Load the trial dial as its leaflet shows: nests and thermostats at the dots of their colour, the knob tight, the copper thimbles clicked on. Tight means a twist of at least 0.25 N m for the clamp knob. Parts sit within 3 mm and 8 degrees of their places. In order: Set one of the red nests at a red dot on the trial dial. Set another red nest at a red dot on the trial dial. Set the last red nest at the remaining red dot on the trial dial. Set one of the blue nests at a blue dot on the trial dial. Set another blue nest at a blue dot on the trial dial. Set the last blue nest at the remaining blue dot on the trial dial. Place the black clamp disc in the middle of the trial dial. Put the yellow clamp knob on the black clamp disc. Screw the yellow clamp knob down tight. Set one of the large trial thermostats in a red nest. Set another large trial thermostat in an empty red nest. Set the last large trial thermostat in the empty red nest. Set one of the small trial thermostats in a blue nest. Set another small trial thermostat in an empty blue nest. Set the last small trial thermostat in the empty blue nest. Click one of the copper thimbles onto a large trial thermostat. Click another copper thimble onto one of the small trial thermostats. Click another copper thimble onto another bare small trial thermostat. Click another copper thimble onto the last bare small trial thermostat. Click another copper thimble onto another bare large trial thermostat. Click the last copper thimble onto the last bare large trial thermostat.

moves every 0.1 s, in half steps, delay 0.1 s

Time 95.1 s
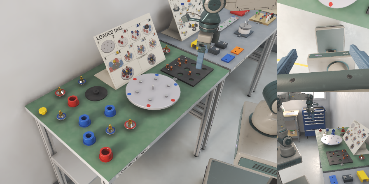C541 R564640459499600500538500593110e652582446

hold
B504500496
B515500485
B530499469
R496502505 B544498453
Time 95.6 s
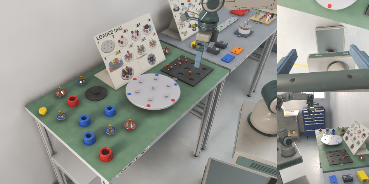C541 R560640464499600500541500591110e647582449

B555497442
B561496437
B563496435
R499500502 B561497439
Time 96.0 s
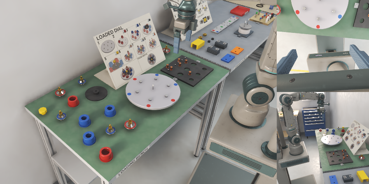C541 R544640493499600500557500582110e628582463

B555497447
B544498456
B530499468
B515499487
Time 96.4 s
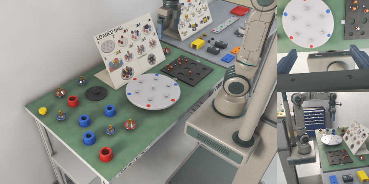C541 R535640517499600500567500574110e614582476

R502498495
hold
hold
hold
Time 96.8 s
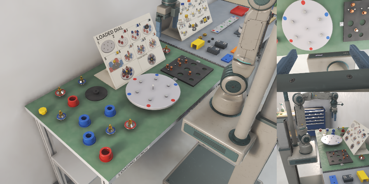C541 R535640517499600500567500574110e613582476

hold
hold
R523494517500498500460 B500500500
R548492534499496502460
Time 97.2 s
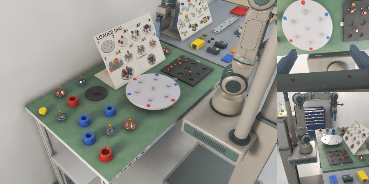C541 R536639519499600500567500575108e614582476

R579500559500492504460
R594512579502486505500
R597524593502480505500
R591532600501478507500
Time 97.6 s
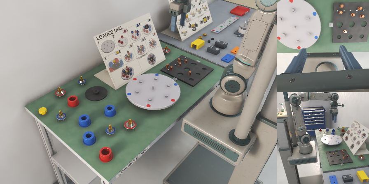C541 R554641533496600501560502580068e621583473

R582540606500474509500
R573544611502472510500
R560550616502470510500
R546554619504468511500
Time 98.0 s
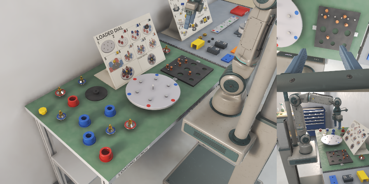C541 R569650555489599500543505590068e616582478

R528560624504466511500
R512562626504466511500
R492566628503466512500
R473568624505466513500
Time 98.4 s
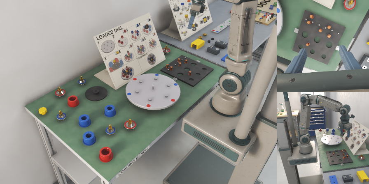C541 R573662580481598498519506598068e596585497

R456570618505466513500
R440570611503466512500
R425568605504468511500
R414568600504470511500
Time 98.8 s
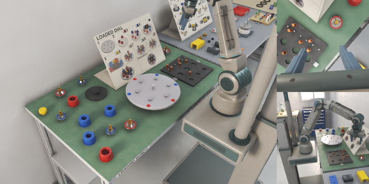C541 R563676604475597495495504600068e583598521

R403566590504474511500e452588599
R397568584502476510500e455596592
R390568576502478510500e458602584
R389566569502482510500
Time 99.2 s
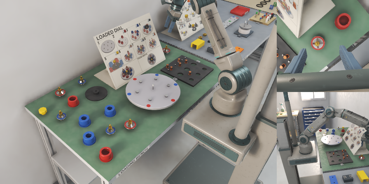C541 R544689621470595491477502597068e574617541

R392564557501486507500
R404562545502490505500
R428552529
R453540516501498503500
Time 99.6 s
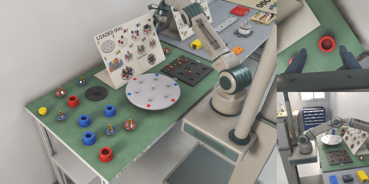C541 R526702631468594490469500595068e569638553

R478522505
R491510500
hold
hold
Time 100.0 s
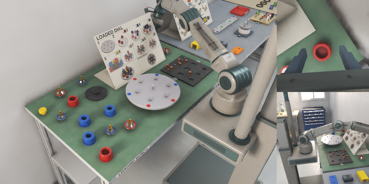C541 R523705632468594490469500595068e568642554

hold
hold
R507520499
R514542498
R514562498
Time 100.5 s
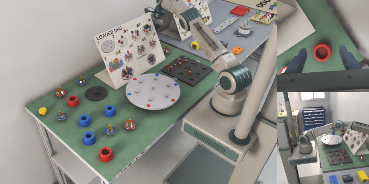C541 R524707632467594490469500595068e568642554

R509564500
R504556500
R503538499500500500489
R501518498
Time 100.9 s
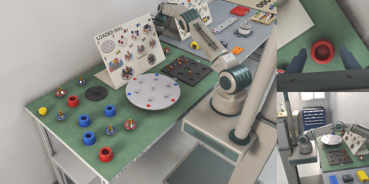C541 R525719632467594490469500595065e568644555

hold
hold
R500500500500500500480
hold
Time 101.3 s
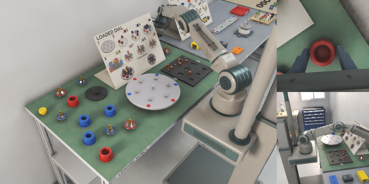C541 R525720631467594490469500595047e568645555

hold
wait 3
R507474494
R517450486e501456478
R543428462
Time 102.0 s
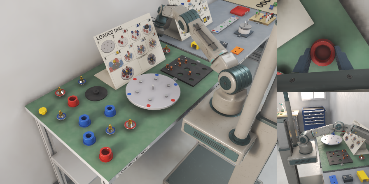C541 R526717631467594490469500595047e568640553

R568428436
R582430418
R584438408
R579446401e535396417
